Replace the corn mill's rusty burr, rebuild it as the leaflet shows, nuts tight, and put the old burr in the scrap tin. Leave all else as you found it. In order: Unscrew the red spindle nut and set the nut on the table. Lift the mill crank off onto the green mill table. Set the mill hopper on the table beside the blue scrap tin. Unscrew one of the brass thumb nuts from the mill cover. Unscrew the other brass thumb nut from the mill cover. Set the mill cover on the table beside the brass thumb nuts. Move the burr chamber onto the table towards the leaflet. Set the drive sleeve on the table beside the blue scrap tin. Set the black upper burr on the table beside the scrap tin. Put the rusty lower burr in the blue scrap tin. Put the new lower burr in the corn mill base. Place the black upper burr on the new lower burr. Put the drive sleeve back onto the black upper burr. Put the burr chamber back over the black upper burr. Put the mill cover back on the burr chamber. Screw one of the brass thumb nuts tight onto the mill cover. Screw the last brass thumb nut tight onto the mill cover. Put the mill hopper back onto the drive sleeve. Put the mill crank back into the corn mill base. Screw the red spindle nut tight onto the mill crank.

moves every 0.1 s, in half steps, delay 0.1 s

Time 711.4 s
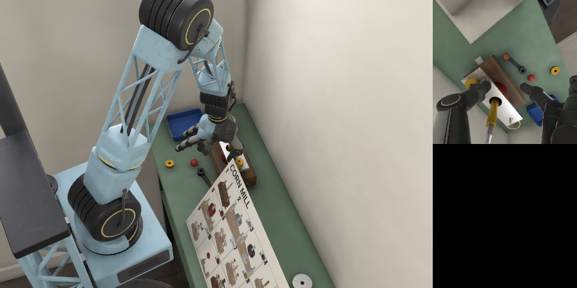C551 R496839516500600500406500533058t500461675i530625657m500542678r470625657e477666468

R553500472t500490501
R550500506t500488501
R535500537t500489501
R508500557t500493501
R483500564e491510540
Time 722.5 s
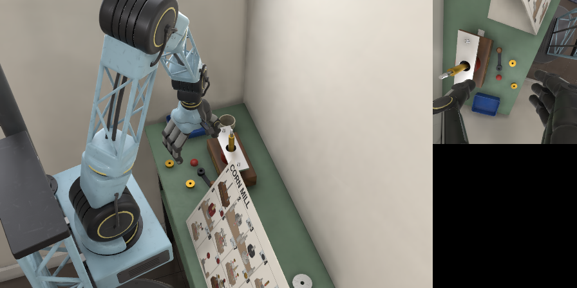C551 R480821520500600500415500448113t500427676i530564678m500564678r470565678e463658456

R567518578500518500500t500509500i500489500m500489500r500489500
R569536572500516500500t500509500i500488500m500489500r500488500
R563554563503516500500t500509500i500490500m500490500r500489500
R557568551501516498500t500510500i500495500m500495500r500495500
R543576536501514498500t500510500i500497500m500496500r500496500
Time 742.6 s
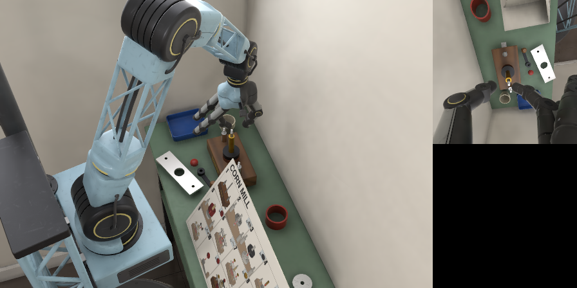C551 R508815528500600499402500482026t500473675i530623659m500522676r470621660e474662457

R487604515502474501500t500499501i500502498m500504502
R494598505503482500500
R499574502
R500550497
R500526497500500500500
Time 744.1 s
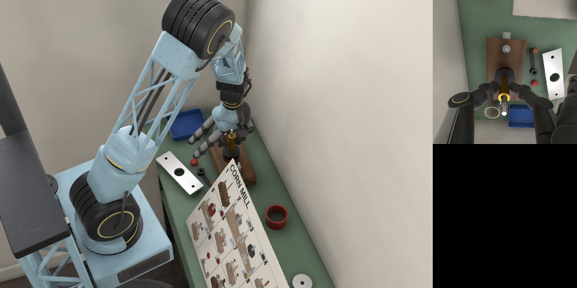C551 R506838530500600500405500468016t500478676i530624657m500518679r470624657e487672469

Rt500504499i500498501m500492497r500499500
Rt500509497i500493506m500483493r500496504
Rt500514494i500493506m500477490r500493506
Ri500492506r500492506
Rt500514495i500492506r500492506
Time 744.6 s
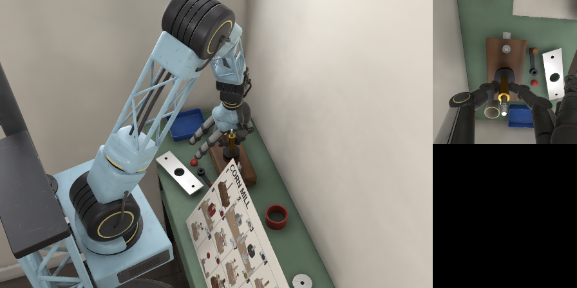C551 R506838530500600500405500468013t500479675i530618662m500516678r470619662e487672469

Ri500492506r500492506
Ri500492505r500492505
R500496500i500492505r500492505
R500478500i500492505r500492505
R500454500i500492505r500492505
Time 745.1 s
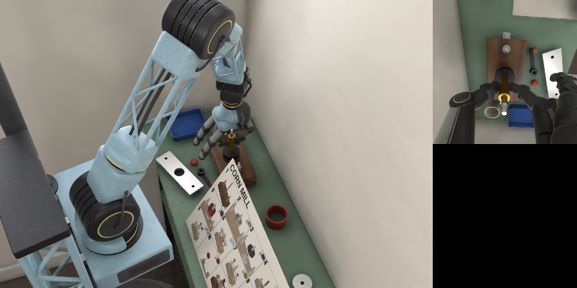C551 R506836530500600500405500468013t500479675i530605671m500516678r470605671e487671468

R500424500
R501404498
R500392500
R500390500
R498398503
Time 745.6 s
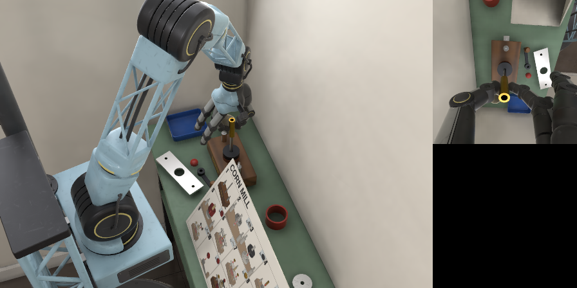C551 R506813530500600500405500468013t500479675i530599675m500516678r470600675e474661455

R493412510
R477444528500498500500
R462480546500494500500
R447520560499492502500e511512543
R440546565499490502500
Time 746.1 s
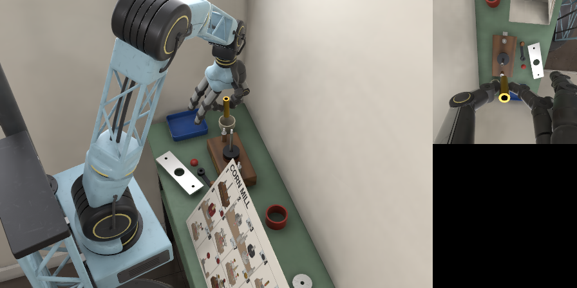C551 R499802538500600500406500465013t500479675i530599675m500516678r470600675e468659455

R441566561500488500500
R446576555500488500500
R453584545500488500500
R459592537503488500500
R467598528503488500500
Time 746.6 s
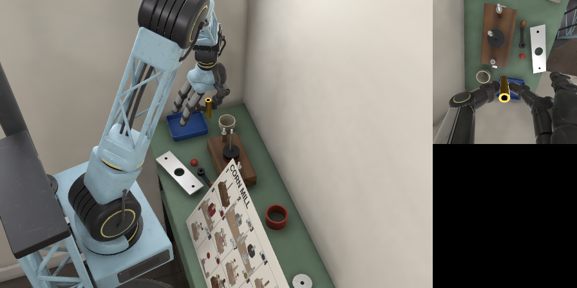C551 R487820550500600499410500456013t500479675i530599675m500516678r470599675e475666470

R476602520502488501500
R485604514502490501500
R490604507503490500500
R493596503
R498584499
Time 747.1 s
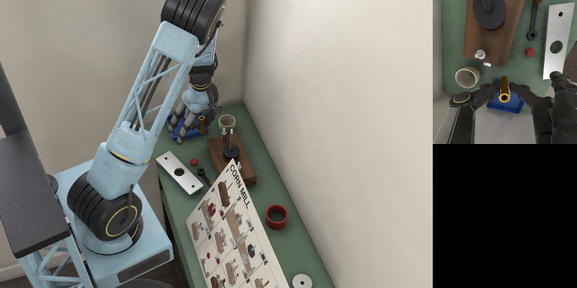C551 R482849555500600500415500447013t500479675i530599675m500516678r470599675e484683492

R501562498
R501540498
R500518500
R501506498
hold
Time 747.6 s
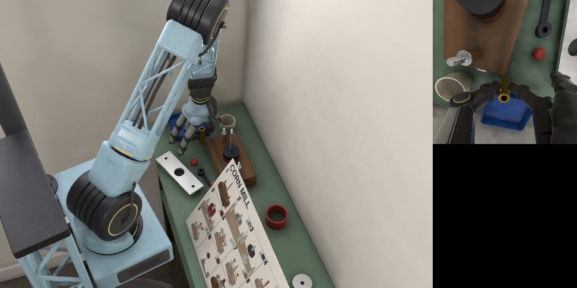C551 R482858555500600500415500447013t500479675i530599675m500516678r470599675e486688499

hold
R500500500
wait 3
Rt500512495i500499500m500481492
Rt500506498m500491497
Rt500499500i500501500m500499500
Ri500501500m500501500
Rt500499500
Rm500501500
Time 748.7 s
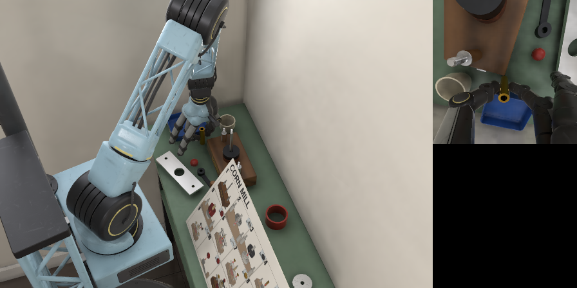C551 R482858555500600500415500447018t500477676i530599675m500518678r470599675e485688499

Rt500498500m500501500
Rt500494500i500505497m500506500r500505497
Rt500492500i500513492m500508500r500514491
Rt500495500i500518488r500519487
Rt500499500i500517487
Ri500512490r500512491
Rt500501500i500508493r500507494
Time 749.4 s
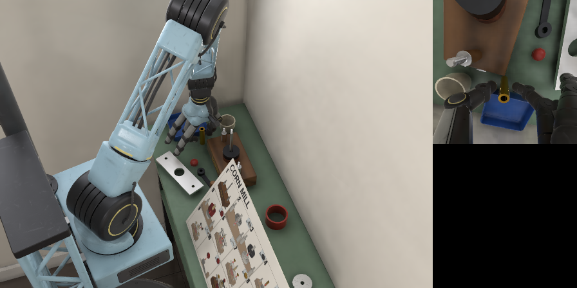C551 R482858555500600500415500447032t500471676i530618662m500526678r470618663e485688499

R500484500t500496500i500505496m500504500r500504496
R501460498t500493500m500508500r500501499
R506430495500502500500t500490500m500510500
R514408488500508500500t500488500m500511500r500503497
R528404476500512500500t500489500m500510500r500504496
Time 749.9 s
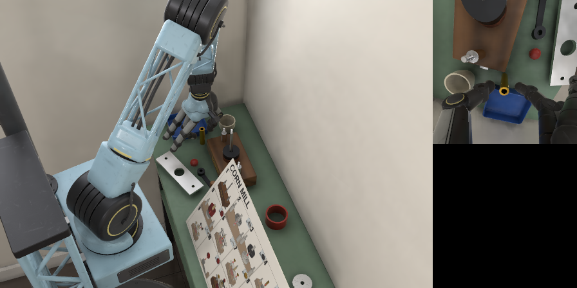C551 R482851555500600501415500448044t500466676i530624657m500533678r470621660e485683493

R543412462499514502500r500505496
R562440446499516502500r500503497
R574470432499518502500r500504497
R575506424497516500500
R571532423497514500500r500501499
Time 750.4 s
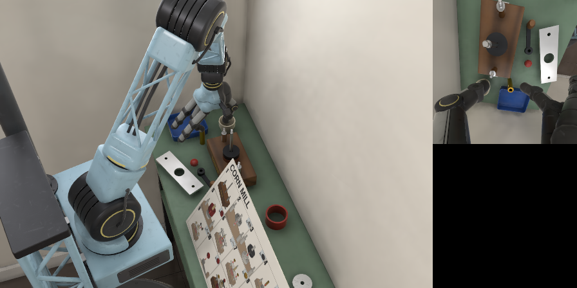C551 R496833542500600501408500460064t500455676i530624657m500543678r470625657e485672471

R556554437500512500500
R537566455500510500500r500501499
R519562477
R506550492r500503497e510522537
R498528499e499512529
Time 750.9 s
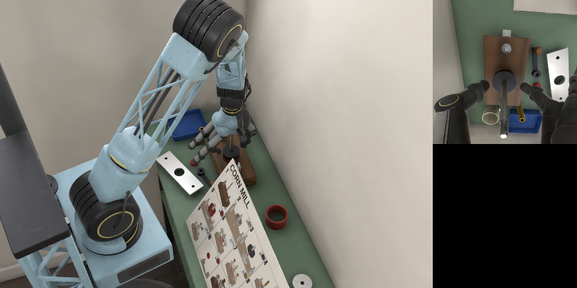C551 R506846530499600500405499468064t500455676i530624657m500543678r470623659e493677473

Re496504512
hold
hold
R500500500t500501500m500499500r500502498
Rt500504500m500495500
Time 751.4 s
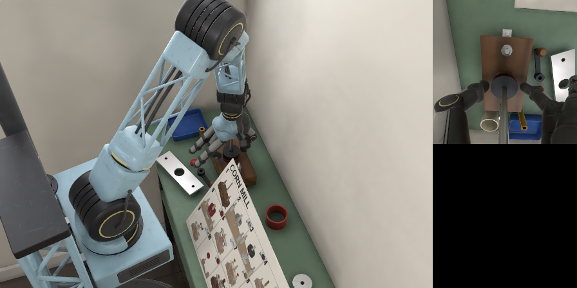C551 R506849530500600500405500468064t500455676i530624657m500543678r470622659e493678476

Rt500505500
Rt500505500m500495500r500503497
Rt500505500m500494500
Rt500505500m500494500
Rt500501500m500498500
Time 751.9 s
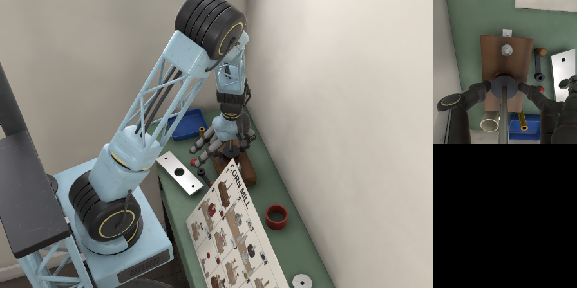C551 R506849530500600500405500468054t500460676i530624657m500537679r470621660e493678476

Rt500508498i500497503m500487496r500502498
Rt500516496i500493506m500476492r500498502
Rt500521495i500493506m500470490r500494504
Rt500520495i500492506r500493506
Rt500521494i500492506m500470490r500492506
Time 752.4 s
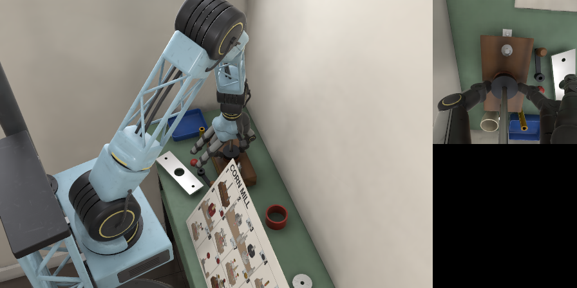C551 R506849530500600500405500468050t500462676i530618662m500535678r470616664e493678476

Ri500492506r500492505
Ri500492505r500493505
Rt500520495i500492505r500495503
R500498500i500492505r500495503
R500482500i500492505r500499501
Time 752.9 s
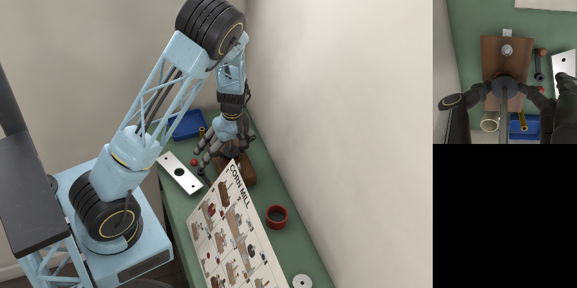C551 R506849530500600500405500468050t500462676i530605672m500535678r470605672e493678476

R500458500r500498501
R501426498
R501404498i500499500r500500499
R500394500r500499500
R500394500i500499500r500497501
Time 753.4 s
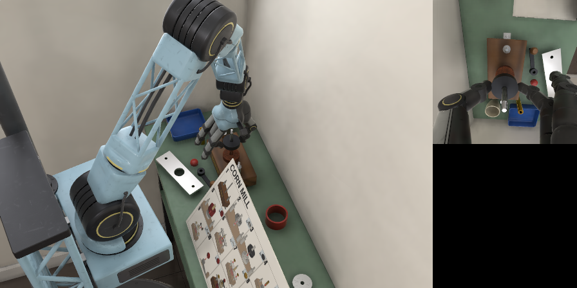C551 R506834530500600500405500468050t500462676i530599675m500535678r470603673e488672467

R500404500i500497501r500494503
R500420500
R485446507500504500500i500497501r500495502
R465472517500508500500
R440502528499514502500
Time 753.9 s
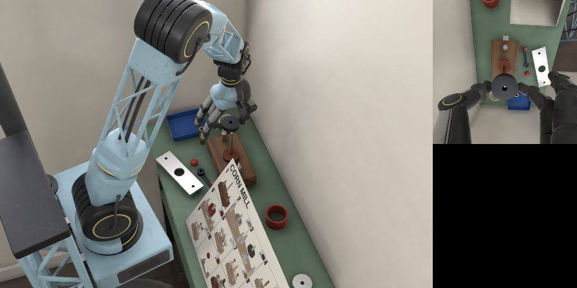C551 R503814531501600500405501470050t500462676i530595676m500535678r470595676e475662455

R421526537499520502500
R413546538500524500500
R411554537500528500500
R418564532502530501500
R427574529502530501500
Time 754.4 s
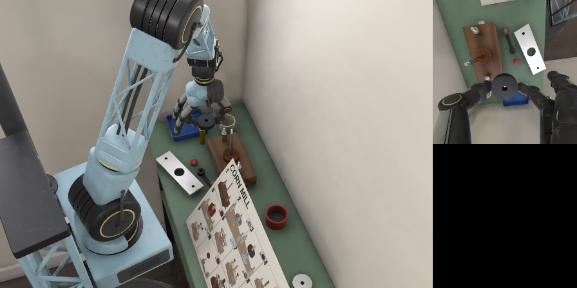C551 R484824539500600500401500489050t500462676i530595676m500535678r470595676e473664466

R436582523502530501500
R444588519500528500500e485540595
R455596514500526500500e483546599
R467600511502524501500e483554599
R479596505502518501500e487556589
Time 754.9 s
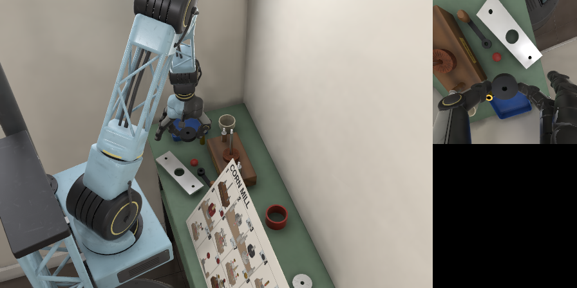C551 R470847545500600499401500515050t500462676i530595676m500535678r470595676e470673489

R489584502500512500500e491554577
R494566501e493544557
R500544500e495532538
R501522498e496516519
R501506498503500500500e498504506
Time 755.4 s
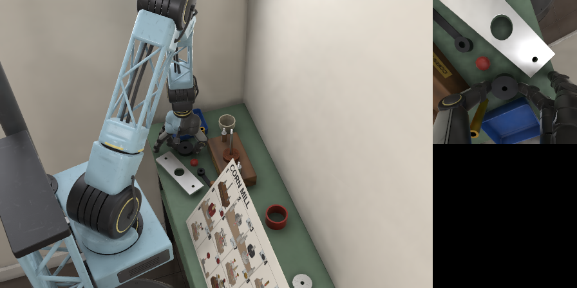C551 R467865545500600499403500523049t500462676i530595676m500535678r470595676e468686508

Re499502502
hold
R500498500
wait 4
R501500498t500510498m500484496
Rt500499500m500499500
Rm500501500
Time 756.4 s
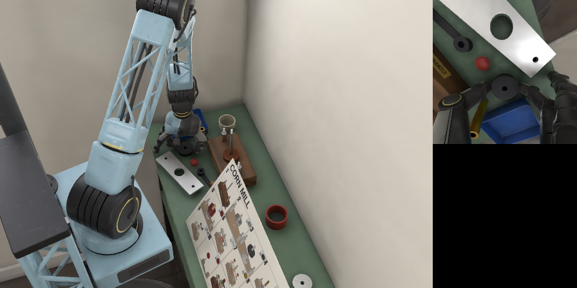C551 R468865545500600500403500523051t500461676i530595676m500536678r470595676e468686508

R500500500
Rt500500499m500501500
Rt500499500
Rt500496500i500502499m500505500r500502499
Rt500494500i500515492m500508500r500515492
Ri500517491m500508500r500517491
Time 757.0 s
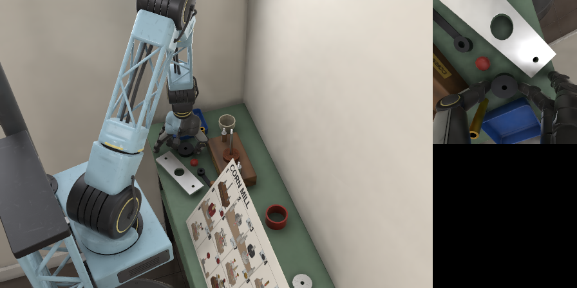C551 R468865545500600500403500523060t500457676i530599674m500540678r470599674e468686508

Rt500498500i500516490m500506500r500516490
R500488500i500515489m500504500r500515489
R503466500497496500500i500513490m500502500r500512490
R510436500493490500500m500498500r500509493
R522412504489484502500i500505496
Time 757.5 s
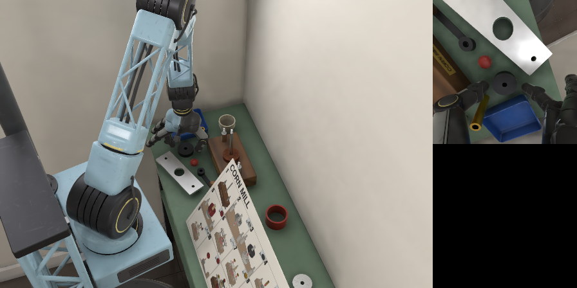C551 R468858545500600498402500520068t500455675i530622659m500546678r470622659e469682503

R539400504483478503500m500497500
R558402502479474502500
R574416494476470502500
R585432488474468501500
R595450475476468500500
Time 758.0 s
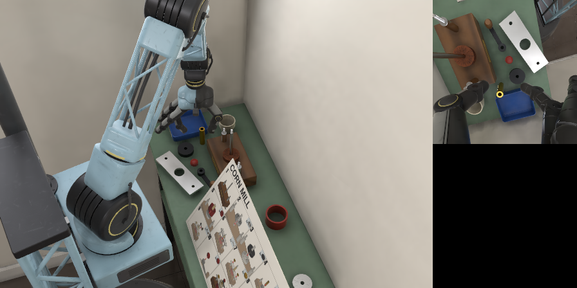C551 R483836544501598481400500495065t500455675i530624657m500543678r470624657e477676487

R597470462477470498500
R591500450476472495500
R580536444477474494500
R557566455482478494500e524538542
R531584471489484495500
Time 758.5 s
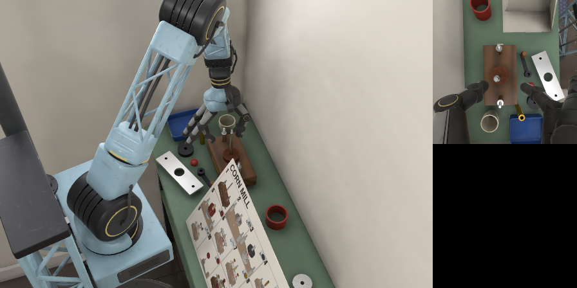C551 R503836533509594466404499473065t500455676i530624657m500543678r470624657e483678487

R511580488495492496500
R502562497
R501536498
hold
hold
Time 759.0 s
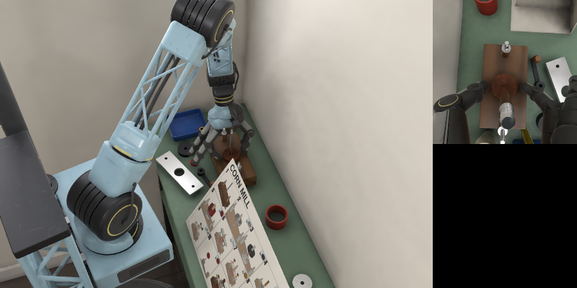C551 R506851531512592463405500469065t500455676i530624657m500543678r470624657e488688497

R500500500
hold
R500502500
R500504500
R503506500
R503506500
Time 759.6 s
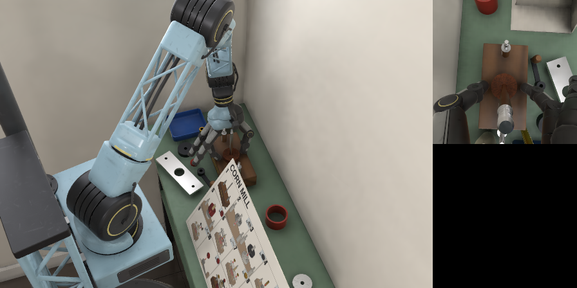C551 R506852531512592463405500468066t500455676i530624657m500543678r470624657e488689498

Rt500503500m500496500
Rt500505500
R500502500
Rt500505500m500495500
Rt500505500
Rt500505500m500495500
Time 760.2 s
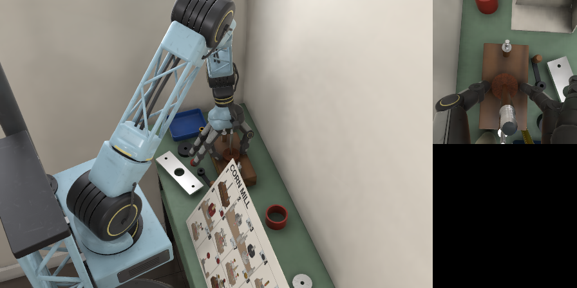C551 R506852531512592463405500468060t500458676i530624657m500541678r470624657e488689498

Rt500505500m500495500
Rt500499500
Rt500499500m500495500
Rt500504499i500499501m500494499
Rt500513497i500494505m500484496r500494505
Rt500520495i500493506m500474492r500493506
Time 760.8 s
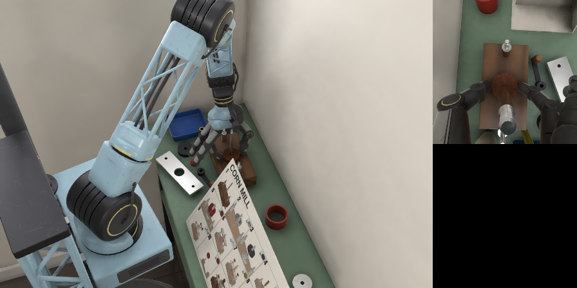C551 R506852531512592463405500468053t500460676i530624658m500536678r470624657e488689498

Rt500521495i500492506m500472492r500492506
Ri500492506m500471492r500492506
Ri500492506r500492506
Ri500492505r500492505
Ri500492505r500492505
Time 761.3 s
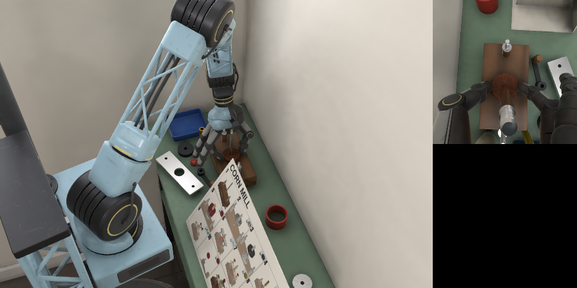C551 R506852531512592463405500468050t500463675i530610668m500536677r470610668e488689498

R500492500502500501500i500492505r500492505
R500478497503498502500i500492505r500492505
R501460496512498504500i500492504m500471491r500492504
R502446494524498508500
R503438492530500510500i500496502r500496502
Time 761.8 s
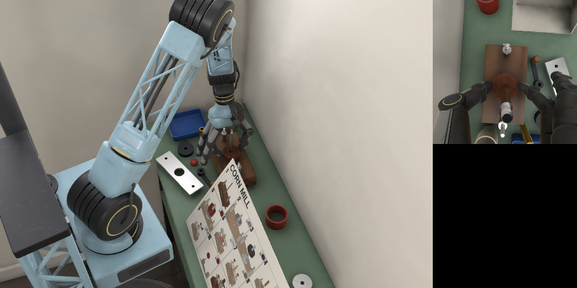C551 R506847531511594469405500467050t500463675i530599674m500536678r470599675e488685493

R503436492533500512500i500496501r500496501
R502436494532500513500
R503434492532500513500e483450404
R504424495525500510500e465450418
R500408497
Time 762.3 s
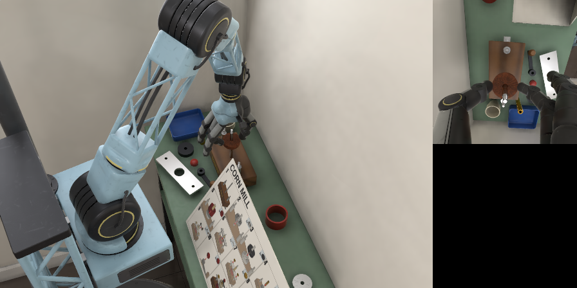C551 R506829530501600498406500467044t500467675i530594676m500534677r470594676e483668465

R503404500t500518495m500471490
R503422500t500514497m500486496
R493448510t500511498m500491499
R489476512t500489506i500509497m500517510r500509497
R493494507t500491505i500531481m500514509r500531481
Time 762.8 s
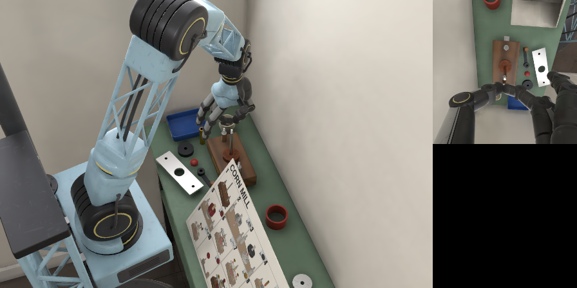C551 R505812531500600499405500467000t500484672i530597675m500507672r470597675e474661456

Rt500496504m500508506
Rm500499502
Rt500504501m500496501
Rt500505500m500495500
Rt500505500m500494500
